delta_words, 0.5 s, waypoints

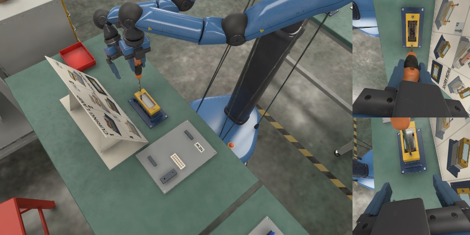R -163 872 703, 37 82 -44, -76 1 -65, 92. L -107 744 628, 0 100 1, -88 1 -48, 31. Base. Camera 1824, 5 88 48, 100 -5 0

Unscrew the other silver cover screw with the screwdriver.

R right 0 L right 1 up 8 cw 7 close 30 B500499500
